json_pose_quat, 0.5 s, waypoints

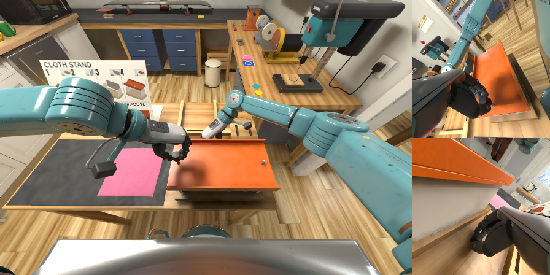R 455 -20 19, -21 0 -98, -33 94 7, 18, tips 15 29 124, 24 63 125, 6 61 126. L 331 84 182, 0 0 -100, -42 91 0, 15, tips 15 -31 124, 24 -59 126, 6 -62 125. Base. Head 0 53. Camera 141 0 517, 60 0 -80, 0 -100 0
{"right": {"position": [0.455, -0.020, 0.019], "rotation": [0.102, 0.172, -0.980, -0.018], "gripper": 0.018, "thumb": [0.015, 0.029, 0.124], "index": [0.024, 0.063, 0.125], "middle": [0.006, 0.061, 0.126]}, "left": {"position": [0.331, 0.084, 0.182], "rotation": [0.002, 0.214, -0.977, 0.002], "gripper": 0.015, "thumb": [0.015, -0.031, 0.124], "index": [0.024, -0.059, 0.126], "middle": [0.006, -0.062, 0.125]}, "base": [0.000, 0.000, 0.000], "head": [0.002, 0.926]}

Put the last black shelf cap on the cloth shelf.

{"right": {"position": [0.455, -0.020, 0.018], "rotation": [0.102, 0.171, -0.980, -0.018], "gripper": 0.001, "thumb": [0.017, 0.046, 0.119], "index": [0.023, 0.055, 0.123], "middle": [0.005, 0.053, 0.122]}, "left": {"gripper": 0.000, "thumb": [0.017, -0.048, 0.119], "index": [0.022, -0.049, 0.122], "middle": [0.006, -0.054, 0.122]}}
